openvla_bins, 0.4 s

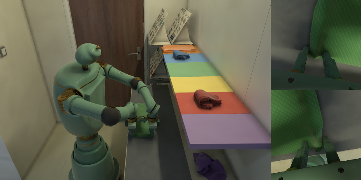R -15 293 1327, 5 85 53, -2 53 -85, 32. L 110 292 1322, 2 86 52, 1 -52 86, 33. Base. Camera 1767, -3 -87 -49

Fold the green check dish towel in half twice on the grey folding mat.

128 126 132 127 128 128 49 128 126 131 128 129 127 50 128 128 128
